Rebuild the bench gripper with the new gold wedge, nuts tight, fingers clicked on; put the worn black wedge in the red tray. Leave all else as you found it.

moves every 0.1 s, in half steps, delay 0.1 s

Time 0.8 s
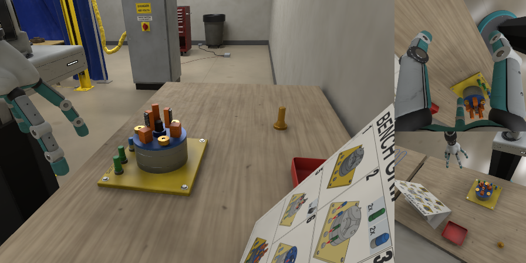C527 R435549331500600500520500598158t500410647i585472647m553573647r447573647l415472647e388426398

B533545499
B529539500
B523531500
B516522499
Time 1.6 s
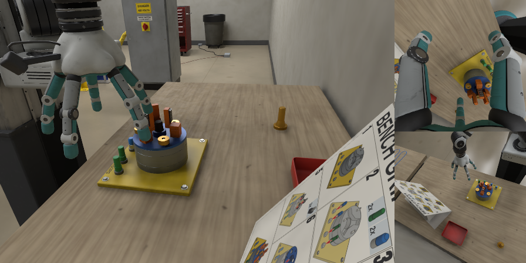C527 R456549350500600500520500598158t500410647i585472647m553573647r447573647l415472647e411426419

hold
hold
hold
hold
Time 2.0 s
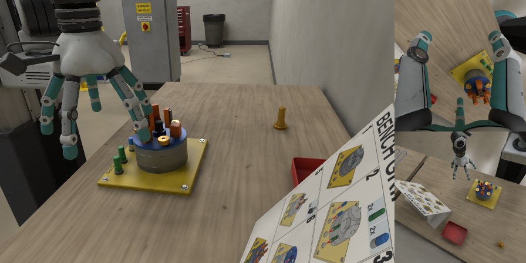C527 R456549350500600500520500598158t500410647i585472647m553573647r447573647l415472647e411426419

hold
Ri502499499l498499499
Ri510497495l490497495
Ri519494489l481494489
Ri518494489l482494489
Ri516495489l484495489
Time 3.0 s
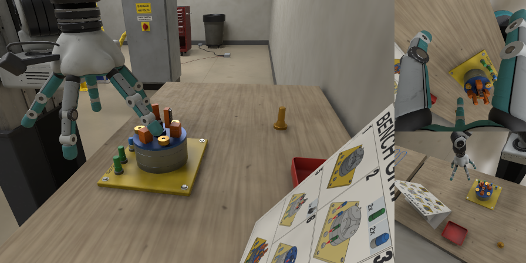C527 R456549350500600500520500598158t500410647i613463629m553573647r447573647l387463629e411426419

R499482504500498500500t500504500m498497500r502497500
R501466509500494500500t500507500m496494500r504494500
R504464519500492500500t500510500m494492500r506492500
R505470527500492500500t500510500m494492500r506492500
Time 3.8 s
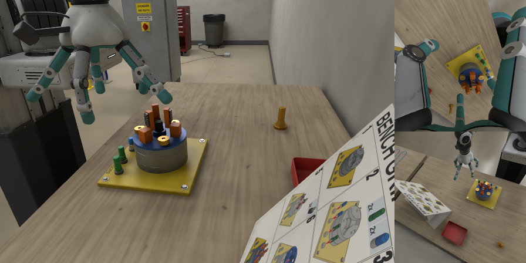C527 R458541359500600499512501599128t500427647i613463629m542558647r458558647l387463629e408423427

R510498540501492498500t500506500m493491500r507491500
R509498540501492498500t500507500m493491500r507491500
R508500541502494501500t500508500m493491500r507491500
R509500540502494501500t500508500m493491500r507491500
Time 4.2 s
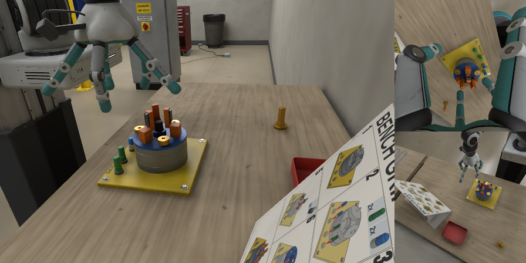C527 R461541368500600499507501600106t500434647i613463629m534547647r466547647l387463629e405422432

R509500540500494500500t500508500m493491500r507491500
R510498540500494500500t500508500m493491500r507491500
R509498540500494500500t500509500m493490500r507490500
R509500540501492498500t500510500m493490500r507490500
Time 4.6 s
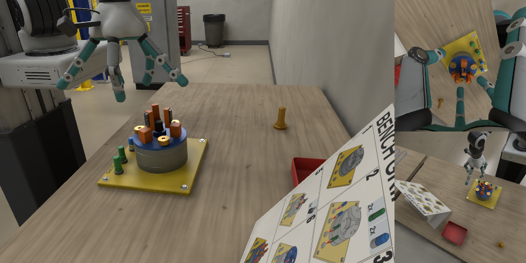C527 R463541377500600499502501600081t500444647i613463629m526537647r473537647l387463629e403421436

R509498540503492499500t500510500m493490500r507490500
R509498540502494501500t500511500m493490500r507490500
R509500540500494500500t500511499m496495499r504495499
R509500540500494500500t500511499m497495499r503495499
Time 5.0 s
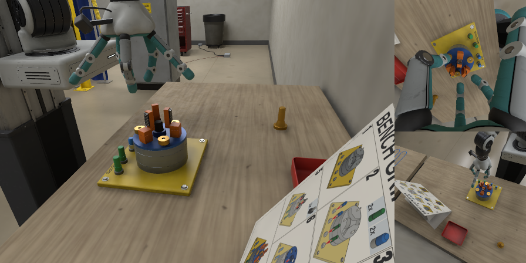C527 R465541387500600499496501600051t500459647i613463629m518525647r482525647l387463629e400420440

R509498540501494498500t500511500
R509498540501492498500t500508500m500499500r500499500
R509500540502492501500t500507497i499501501m495493497r505493497l501501501
R509502538502494501500t500501500i500501500m499500500r501500500l500501500
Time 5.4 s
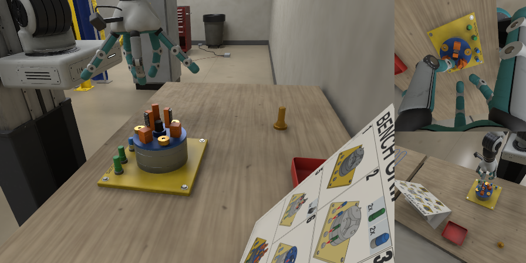C527 R468541396500600500490500600039t500471646i613463629m516522646r484522646l387463629e398420443

R508508531500494500500t500502501i500500499l500500499
R504512523501494498500t500509497i498500502m496495497r504495497l502500501
R503508514t500500501i501499499m501501501r499501501l499499499
R502504507t500501500m501500500r499500500
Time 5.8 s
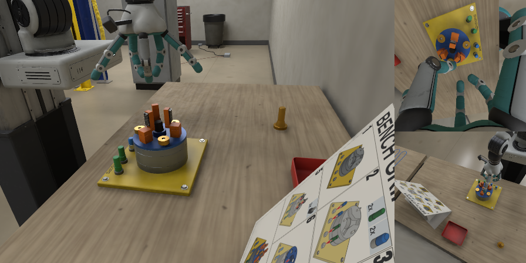C527 R469543402500600500486500599029t500476644i612463630m513518644r487518644l389464630e398420443

R499502504t500496502m503504502r497504502
Rt500499501
R498500499i502499498
hold
hold
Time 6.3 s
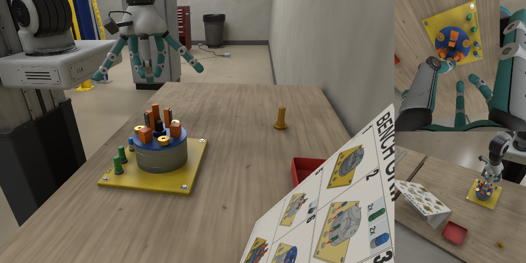C527 R469543402500600500487500599038t500473647i612464630m516522646r484522646l387463629e398420443

Ri501500499
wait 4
R498498499
hold
hold
R498510499500538500500
R500522500500576500500
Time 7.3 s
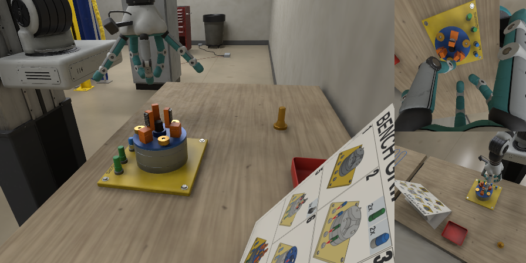C527 R469543402500600500487500599038t500473647i611464631m516522646r484522646l387463629e398420443

R501528503500588500500
R499526502500590500500
R500524500500590500500
R499526502500590500500
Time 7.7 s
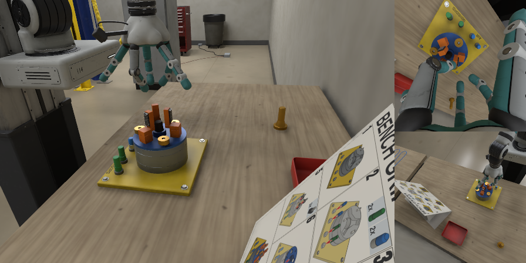C527 R469549403500600500548500588038t500473647i611464631m516522646r484522646l387463629e401420441

R499522502500590500500
R500518500500584500500
R500512500500552500500
R498506499
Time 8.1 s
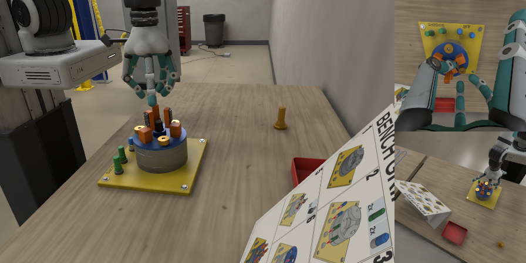C527 R470554403500600500593500538038t500473647i611464631m516522646r484522646l387463629e405421439

R498504499
hold
hold
R498500499
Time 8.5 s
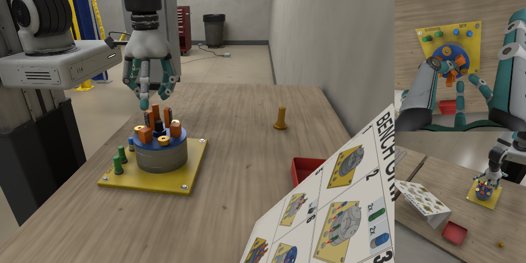C527 R470555403500600500595501531038t500473647i611464631m516522646r484522646l387463629e406421439

hold
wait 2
R498524499
R498548499
R498554499
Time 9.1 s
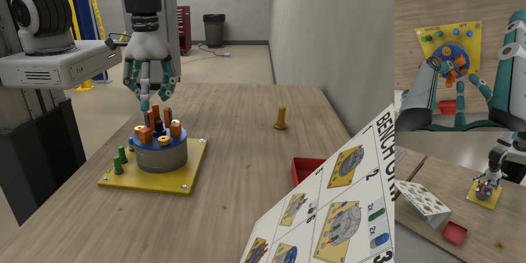C527 R470557403500600500595500531038t500473647i611464631m516522646r484522646l387463629e408421438

R498550499501500498500
R498540499
R498528499
R498516499
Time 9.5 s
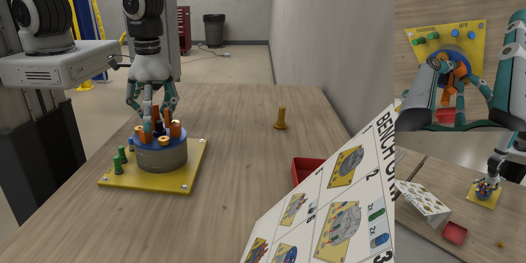C527 R470569403500600500595500531038t500473647i611464631m516522646r484522646l387463629e417424433

R498510499
hold
hold
hold
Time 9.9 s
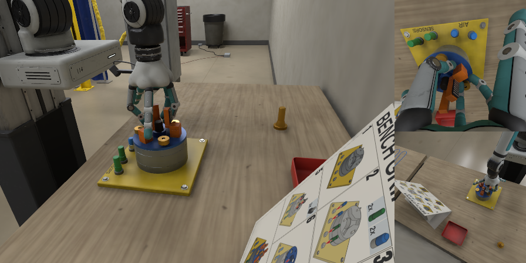C527 R470572403500600500595500531038t500473647i611464631m516522646r484522646l387463629e419425431

hold
Rt500504499m498498500r502498500
Rt500506499m498497500r502497500
Rt500505500m498496500r502496500
Rt500504500m498496500r502496500
Rt500504500m497496500r503496500
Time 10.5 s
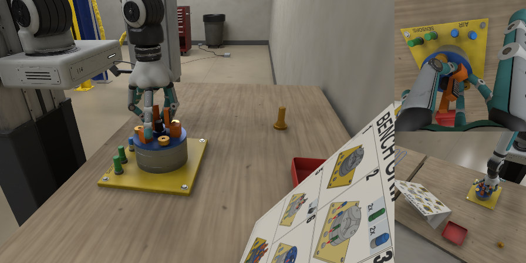C527 R470571403500600500595500531031t500478646i611464631m514520646r486520646l387463629e419425431

Rt500505500
Rr503496500
Rt500506497i501500499m496495497r504495497l501500501
Rt500518488i499500501m489485490r510486490l505502505
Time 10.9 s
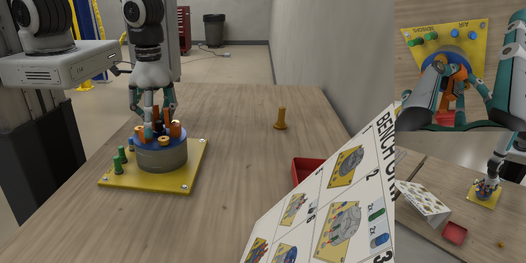C527 R470571403500600500595500531025t500481647i611464631m513517647r488517647l387463629e419425431

Rt500529478i496501503m484477482r516477481l506502505
Rt500531475i494502505m484476480r517476479l506502505
Rt500531476i493502505m485476481r516475480l506502505
Rt500530477i494502505r514475481l506502505
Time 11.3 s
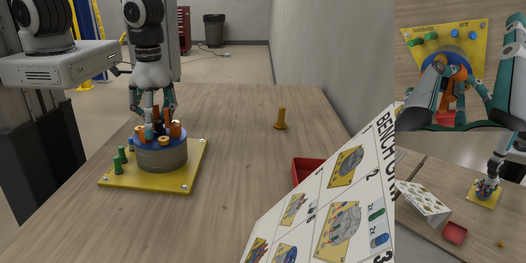C527 R470572403500600500595500531019t500483645i606465635m509516645r491516645l393465634e419425431

R498494499i494502504l506502505
R498492499i494502504l506502504
R498488499m487475481
R498484499i495502503
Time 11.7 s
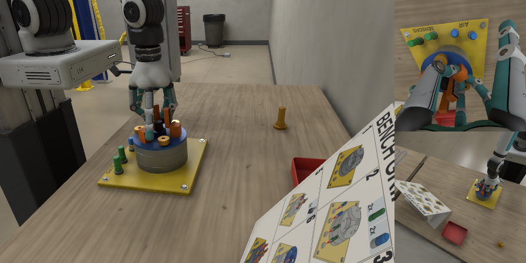C527 R470571403500600500595500531019t500483645i599468640m509516645r491516645l400468640e419425432

R498482499i495502503m487475482r513474481l504501502
R497480501i495502503l505502503
R498472499
R498474499i497501501l505502502
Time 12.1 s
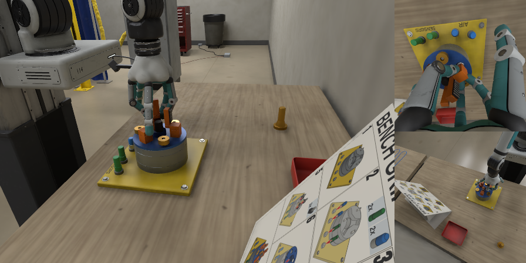C527 R470568403500600500595500531019t500483645i594470643m509516645r490516645l404469642e416424433

R498486499
R498496499i498501501m488474482r512474481l503501501
Ri498501501l502501501
hold
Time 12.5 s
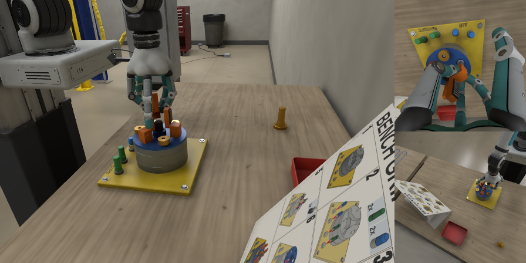C527 R470564403500600500595500531019t500483645i591471644m509516645r490516645l409471644e413423435

R498484499
R498458499
R507438494500502500500
R520430482500506500500m489474482r511473481
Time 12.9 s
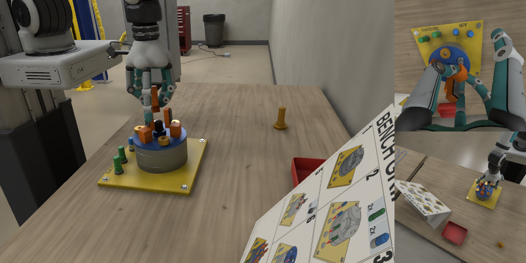C527 R470559403500600500595500531019t500483645i590471645m509516645r490516645l411471645e410422436

R540446462500512500500
R564476443502516501500
R579496434502518501500
R580500430500518500500
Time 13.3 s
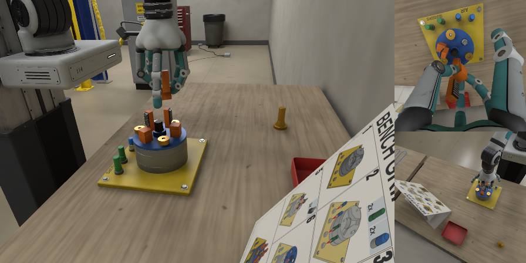C527 R484550392500600501598500520019t500483645i590471645m509515645r490515645l411471645e415424432

R578500429500516500500
R578502431498518499500m490473482r511473481
R576512435499518497500
R573528438501518498500
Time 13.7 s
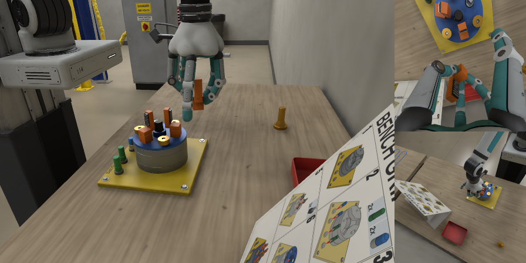C527 R499550378499600501600500508019t500483645i590471645m509515645r490515645l411471645e427429424

R564548443501518498500
R554568452499518497500m491474483r510473482
R541582464498518499500
R526592476498518499500
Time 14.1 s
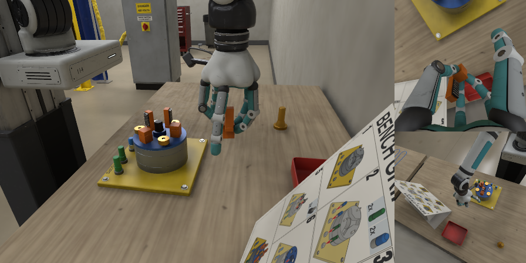C527 R514563366500600502600500494019t500483645i590471645m509515645r490515645l411471645e442441413

R516596485499516497500
R507594492499516497500
R501580496499512497500m492474483r509473482
R500558500499506497500
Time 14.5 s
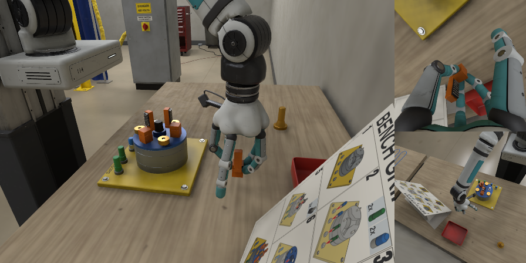C527 R517586363500600502598500480019t500483645i590471645m509515645r490515645l411471645e453456405

R497536501
R497524501500502500500
R497516501
Rm493474484r508473482
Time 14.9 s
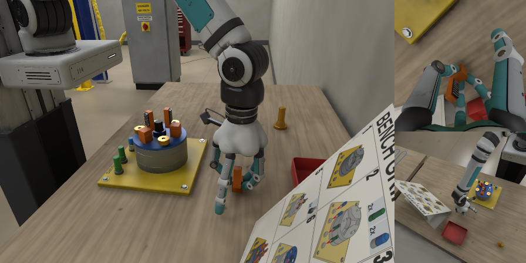C527 R517593363500600502598500479019t500483645i590471645m510515645r490515645l411471645e456460404

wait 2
Rt500517490m495487493r506487492
Rt500501500m499500500r501500500
Rt500499500m500501500r499500500
Rm501500500r499500500
Rt500500499m501500499r499500499
Rt500500499
Rt500496500i502499499m504504500r497504500l498499499
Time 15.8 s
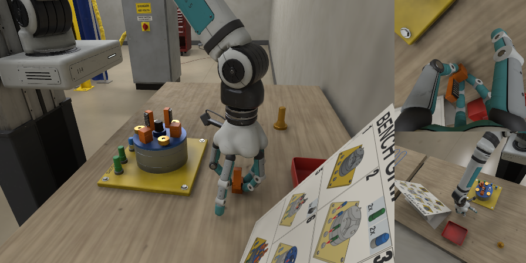C527 R517593363500600501598500479024t500480646i590471645m510517645r489517645l411471645e456460404

R497500501t500493500i512496493m506505501r495505501l489496494
Rt500493501i513495492m506505501r494505501l487495492
Rt500496501i513496492m503503501r497503501l487496492
Rt500499501i512496491r499501501l488496491
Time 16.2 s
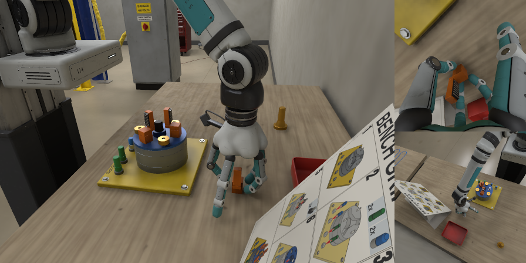C527 R517593363500600502598500479038t500473646i602467638m516522646r484522646l399467638e456460404

Ri510497492l491497493
Ri507497494l492497494
Ri504498496
Ri502499498
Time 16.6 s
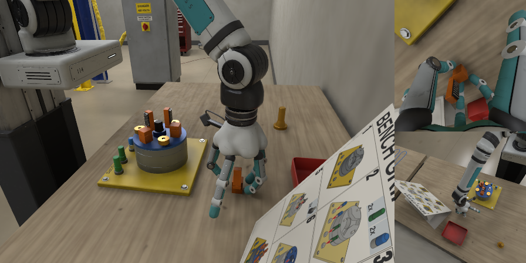C527 R517593363500600502598500479038t500473647i611464631m516522646r484522647l389464631e456460404

Rl499500499
Ri501500499
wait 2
R497488501
R497474501
R499460502
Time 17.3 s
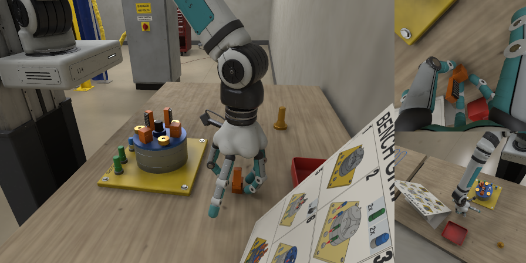C527 R517592363500600502598500479038t500473647i613463629m516522646r484522647l387464629e455458404

R499450502
R498426499500502500500
R496406500500504500500
R490398505500510500500
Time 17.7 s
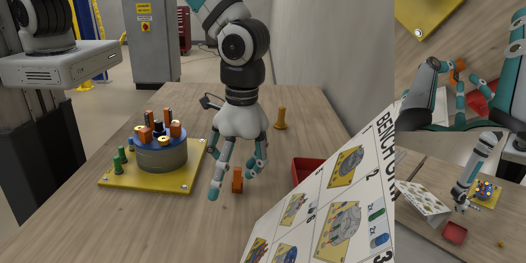C527 R517581363501600501598500478038t500473647i613463629m516522646r484522647l387464629e451453407

R479402509500518500500
R464408516499520502500
R447420523499520502500
R428440531500520500500
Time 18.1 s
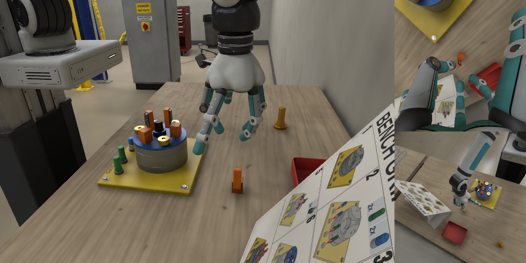C527 R511557366501600500594499465038t500473647i613463629m516522646r484522647l387464629e438438415

R416458536502520501500
R408476540501520503500
R407492542499518502500
R405498541499518502500
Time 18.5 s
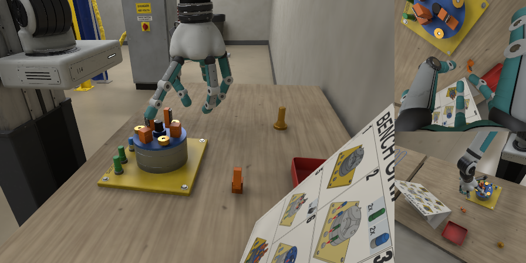C527 R495549373501600500588499453038t500473647i613463629m516522646r484522647l387464629e426429422

R405498541501520503500
R408502540502520501500
R413514538500518500500
R439546526499516502500
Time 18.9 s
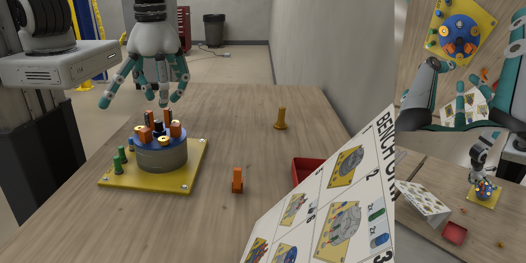C527 R472550383501600500579499438038t500473647i613463629m516522646r484522647l387464629e409422433

R470576512501512503500
R490580503
R498568499
R498548499
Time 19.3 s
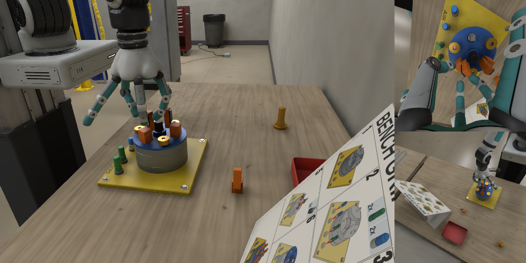C527 R466563386500600500574500433038t500473647i613463629m516522646r484522647l387464629e414424428

R497530501
R497514501
hold
hold
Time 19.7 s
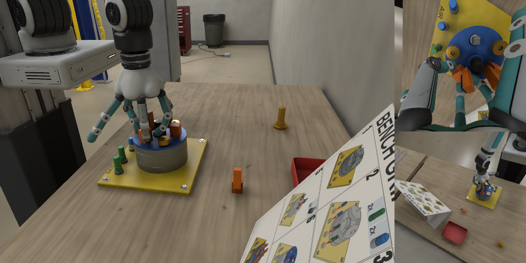C527 R466571386500600500574500433038t500473647i613463629m516522646r484522647l387464629e420426424

hold
Rt500504500m498498500r502497500
R498500499t500505500m497496500r503495500
Rt500505500r503495500
Rt500505500m497496500r503495500
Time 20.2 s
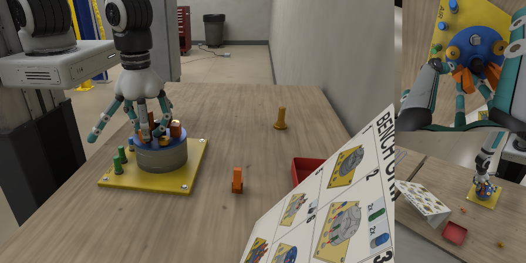C527 R466572386500600500575500433030t500477647i613463629m514519646r486519647l387464629e420427424

Rt500505500m497496500r502497500
Rt500505500m497496500r501500499
Rt500502500m497496500r500500499
Rt500513493i498501502m494491494r508488493l502501502
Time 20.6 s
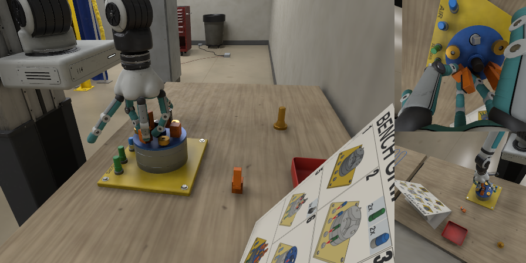C527 R466571386500600500574500433025t500481648i613463629m512517647r487518647l387464629e420427424

Rt500525483i496501503m487482486r515479486l506502505
Rt500533474i494502505m482475478r519473479
Ri494502505m484476480l506502505
Ri494502505r516474480l506502505
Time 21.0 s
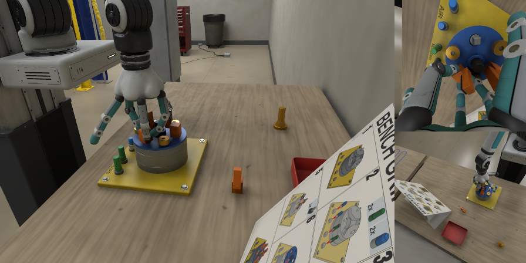C527 R466572386500600500574500433019t500484646i607465633m509516645r491516646l393465634e420427424

R498496499i494502505m486475481l506502505
R498494499t500531476i494502504r515473481l506502504
R498490499i494502504l506502504
R498488499i494502504r514473480l507502504
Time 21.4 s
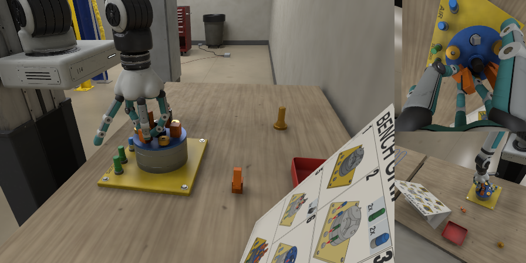C527 R466571386500600500574501433019t500484646i600467638m510516646r491516646l400468639e420426424

R497484501i494502504l507502504
R497486501i494502504l507502504
R497480501i493502504l506502503
R498470499
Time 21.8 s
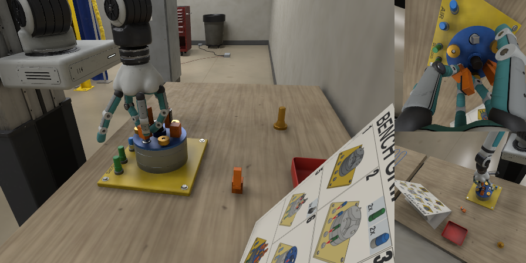C527 R466569386500600500574500433019t500484646i594469642m509516646r491516646l407470643e418426425

R498472499i496501502m487474481r513472480l503501501
hold
hold
R500500500
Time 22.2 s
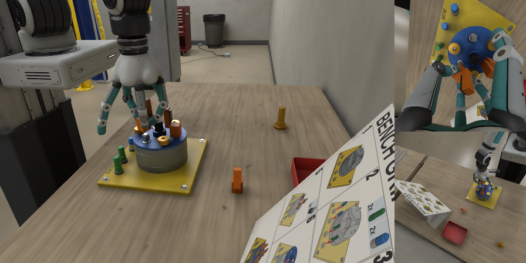C527 R466564386500600500574500433019t500483646i590471645m509516646r491515646l411471645e415424428

hold
hold
R497472501
R499446502r512472480
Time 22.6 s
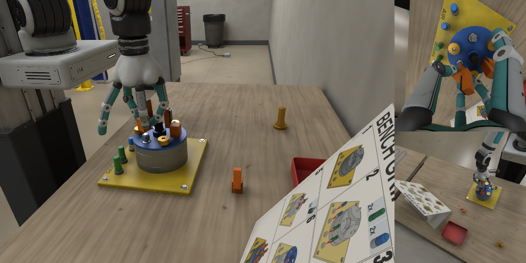C527 R466562386500600500574501433019t500483646i590471645m509516646r491515646l411471645e414424429

R510432512498504499500m488473481
R525432524500508500500
R547456546500510500500
R566486562499512502500
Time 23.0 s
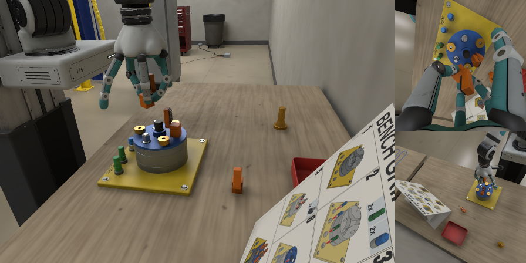C527 R472549392500600499571500429019t500483646i590471645m509515645r490515646l411471645e407421436

R574500569499514502500
R576500571500516500500
R574500571502516501500
R574500571502514501500m489473481r511472480
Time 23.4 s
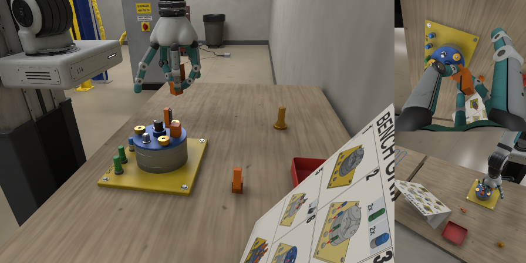C527 R487549406498600498563500423019t500483646i590471645m509515645r490515646l411471645e413422437

R574506571500514500500
R572512570500516500500
R569526567501516498500
R565544561501514498500
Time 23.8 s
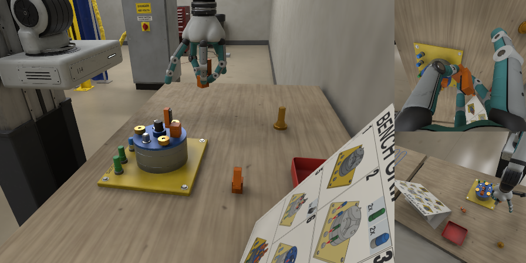C527 R503551422497600498554500416019t500483646i590471645m509515645r490515646l411471645e424426438

R554562550500514500500
R544576542500516500500t500532475m490473481
R531588531501516498500
R522594521501514498500m491473481r510472481
